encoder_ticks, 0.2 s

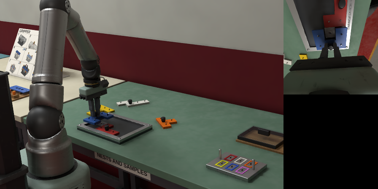R joints -35 25 -4 114 2 41 119, 432 237 59, 0 0 -100, -100 -1 0, 16. Torso joints 505. Camera -665 -1121 695, 68 67 -31, 69 -72 -6
1655,2336,2004,3349,2073,2509,3401,16,505

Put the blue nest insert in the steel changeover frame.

1657,2339,2005,3352,2075,2502,3397,0,505
